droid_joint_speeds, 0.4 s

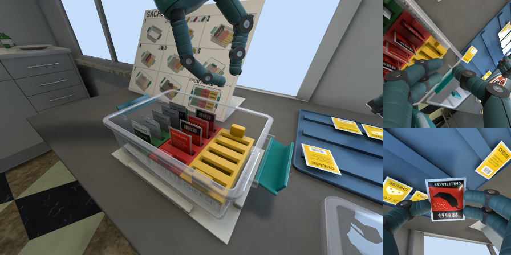R joints 97 79 -103 107 -77 44 106, 483 -255 81, 22 29 -93, -44 88 17, 39, tips 0 -29 129, 12 27 130, -12 28 130. L joints 90 59 -74 113 -79 58 5, 421 33 156, 6 -49 -87, 40 -79 47, 13, tips 0 15 146, 12 -14 146, -12 -14 147. Torso joints 485. Base. Head 15 35. Camera 193 23 208, 79 21 -58, 26 -97 0

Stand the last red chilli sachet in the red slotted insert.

[-0.09, -0.17, 0.24, 0.19, 0.16, -0.28, -0.84, 0.81, 0.000, 0.000, 0.000, 0.000, 0.000, 0.000, 0.000, 0.000, 0.000, -0.34, -0.20, 0.35, -0.49, 0.51, -0.01, -1.55, 0.90, 0.000, 0.000, 0.000, 0.000, 0.000, 0.000, 0.000, 0.000, 0.000, 0.002, 0.000, 0.000, 0.000, 0.00, 0.00]
